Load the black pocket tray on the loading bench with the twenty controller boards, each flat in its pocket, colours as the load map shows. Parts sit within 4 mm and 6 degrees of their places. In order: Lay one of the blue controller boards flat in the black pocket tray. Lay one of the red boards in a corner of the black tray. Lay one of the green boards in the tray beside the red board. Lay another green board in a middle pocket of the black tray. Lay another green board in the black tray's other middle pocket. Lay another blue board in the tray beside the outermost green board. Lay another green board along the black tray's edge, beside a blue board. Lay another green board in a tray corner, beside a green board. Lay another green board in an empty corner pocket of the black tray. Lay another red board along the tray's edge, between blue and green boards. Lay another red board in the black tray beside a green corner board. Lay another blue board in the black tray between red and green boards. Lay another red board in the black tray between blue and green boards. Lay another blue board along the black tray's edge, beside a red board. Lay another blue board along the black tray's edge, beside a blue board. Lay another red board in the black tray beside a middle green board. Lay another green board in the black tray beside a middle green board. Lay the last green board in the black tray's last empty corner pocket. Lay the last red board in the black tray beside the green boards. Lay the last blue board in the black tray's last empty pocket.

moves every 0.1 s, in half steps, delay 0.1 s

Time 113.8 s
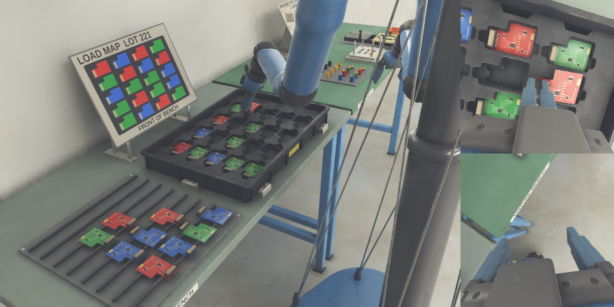C530 R648652640492590543598500519094e635616538 L512662610469593519551499586010e545608519

L508508514500506500500
hold
hold
hold
hold
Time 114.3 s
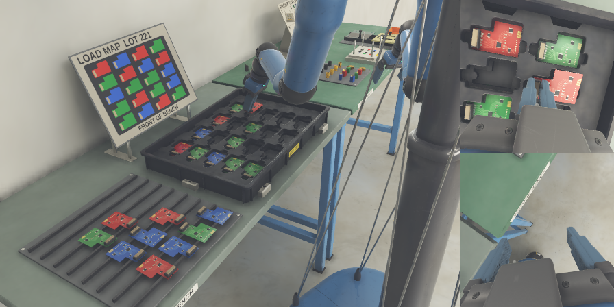C530 R648651640492590543598500519094e635616538 L513663613470593521554499584010e545606522

L500508500
L500516500
L499514498
L501508497
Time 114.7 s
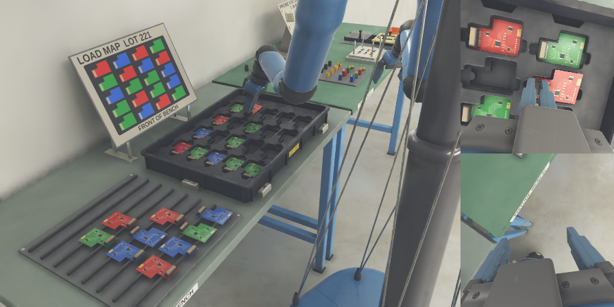C530 R648652640492590543598500519094e635616538 L513665613470593520554499584010e545606522

L503506497
L504506498499500498500
L500512500493502490500
L498516501486502484510
